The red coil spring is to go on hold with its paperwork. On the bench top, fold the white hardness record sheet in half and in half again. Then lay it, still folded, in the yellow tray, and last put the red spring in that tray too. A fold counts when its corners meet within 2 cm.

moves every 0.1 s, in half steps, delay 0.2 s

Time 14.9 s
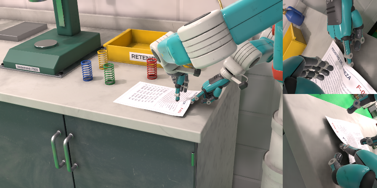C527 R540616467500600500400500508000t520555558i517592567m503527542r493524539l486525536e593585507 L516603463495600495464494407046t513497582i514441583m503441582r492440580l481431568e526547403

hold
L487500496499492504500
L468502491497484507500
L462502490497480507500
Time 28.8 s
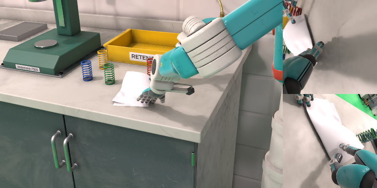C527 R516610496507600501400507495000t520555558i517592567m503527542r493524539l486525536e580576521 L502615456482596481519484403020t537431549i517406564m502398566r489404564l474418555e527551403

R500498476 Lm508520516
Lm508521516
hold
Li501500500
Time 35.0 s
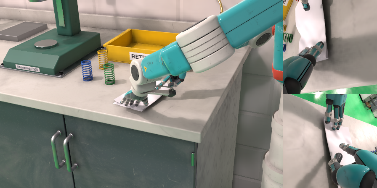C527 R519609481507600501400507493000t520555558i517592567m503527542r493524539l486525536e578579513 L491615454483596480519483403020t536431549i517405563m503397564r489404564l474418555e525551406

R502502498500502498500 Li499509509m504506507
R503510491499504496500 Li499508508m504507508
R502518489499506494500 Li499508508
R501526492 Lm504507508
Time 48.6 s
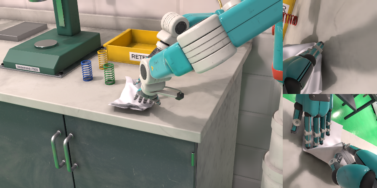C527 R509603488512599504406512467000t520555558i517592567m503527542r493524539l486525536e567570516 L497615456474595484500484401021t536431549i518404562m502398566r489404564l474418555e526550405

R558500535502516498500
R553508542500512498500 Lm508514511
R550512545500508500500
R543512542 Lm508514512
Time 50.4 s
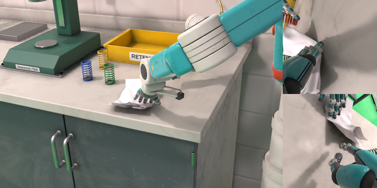C527 R520613495513599505407514467000t520555558i517592567m503527542r493524539l486525536e579574523 L497615456474595484500484401021t536431549i518404562m503398566r489404564l474418555e526550405

R455504497
R461500506
R467498509 Li499501502
R479498505
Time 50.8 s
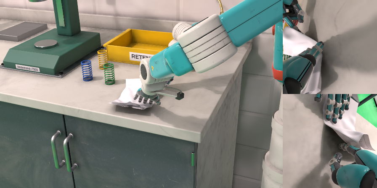C527 R511615494513599505407514466000t520555558i517592567m503527542r493524539l486525536e571572518 L497615456474595485500484401020t536431549i518404563m503398567r489404564l474418555e526550405

R492498503 Li499502502
hold
hold
hold
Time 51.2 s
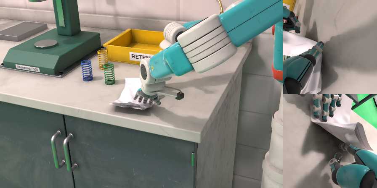C527 R507614495513599505407514466000t520555558i517592567m503527542r493524539l486525536e569571516 L497615456474595485500484401020t536431549i518405563m503398567r489404564l474418555e526550405

R497486496 Li500502502
R491472491
R485464484500496500500
R482464477498492502500
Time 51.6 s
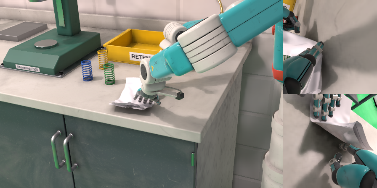C527 R506612494513599505407514466000t520555558i517592567m503527542r493524539l486525536e568570516 L497615456474595485500484401020t536431549i517405563m503398567r489404564l474418555e526550405

R481474469499490504500
R480484465499490504500
R484496466499492504500 Li500502503
R490502473i500501499
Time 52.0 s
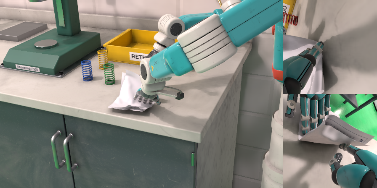C527 R501607488511599505409512460000t520555558i517591568m503527542r493524539l486525536e563567512 L497615456474595485500484401020t536431549i517405563m503398567r489404564l474418555e526550405

R498502486498498502500
hold
hold
hold
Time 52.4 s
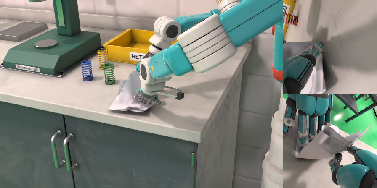C527 R499607484509599504410510458000t520555558i517592567m503527542r493524539l486525536e562566509 L497615456474595485500484401020t536431549i517405564m503398567r489404564l474418555e526550405

Li501502502
R512498510502504498500 Lm508515512
R527494526503508495500
R539500540503508495500 Li501503502
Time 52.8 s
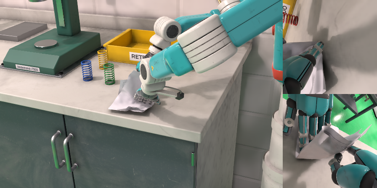C527 R500607485511599505409511460000t520555558i517592567m503527542r493524539l486525536e562566510 L497615456474595485500484401020t536431549i518405564m503398567r489404564l474418555e526550405

R544514548501506496500 Lm508516512
R546528543500502498500e537516539
R541534530e533514531 Li501502503
R525522516 Lm508516512
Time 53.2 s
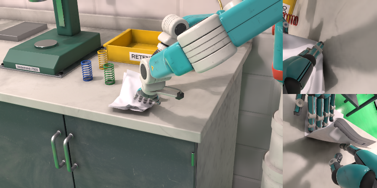C527 R508610493513599505408514463000t520555558i517592567m503527542r493524539l486525536e569570518 L497615456474595485500484401019t536431549i517406564m503399567r489404564l474418555e526550405

R509508505 Li501501502m508517513
Li501502502
hold
L502498500500500500500
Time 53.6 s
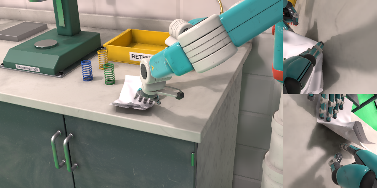C527 R511613496513599505408514463000t520555558i517592567m503527542r493524539l486525536e572571520 L497615456474595485500484401019t536431549i518406564m503399567r489404564l474418555e526550405

hold
Li499500500
Li499498498
Lm503512508
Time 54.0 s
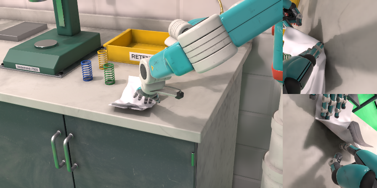C527 R511613495513599505408514463000t520555558i517592567m503527542r493524539l486525536e572571520 L496614456474596487500486401016t536431549i518407566m507403571r489404564l474418555e526550404

Lm502511508
R504500501 L504500497m502510508
R506502501 L503476495492500499500m502509507
R509504503 L501452492488500500500
L491454481m498497498
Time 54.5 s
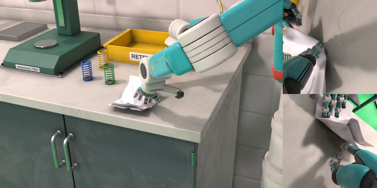C527 R511613496513599505408514463000t520555558i517592567m503527542r493524539l486525536e572571521 L496611456474595484500483401014t536431549i518406564m508411577r489404564l474418555e526549403

L485472472m495489491
L489486480m495489490
Lm497493494
Lm498497497
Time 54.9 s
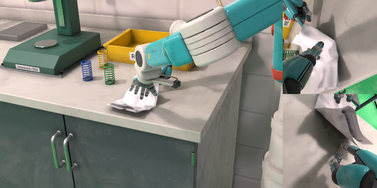C527 R511613496513599505408514463000t520555558i517592567m503527542r493524539l486525536e573572521 L494606451474595482500481402018t536431549i518405564m504402571r489404564l474418555e527545400

Lm499499499
hold
L497506496500508500500m500501500
L486520486498522500500
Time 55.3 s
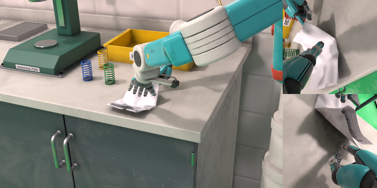C527 R511613496513599505408514463000t520555558i517592567m503527542r493524539l486525536e573572521 L494606451474595481500481402019t536431549i518405564m503401570r489404564l474418555e527545400

L483530484500526500500m500498497
L488534490500520500500
L497532494
L502528498
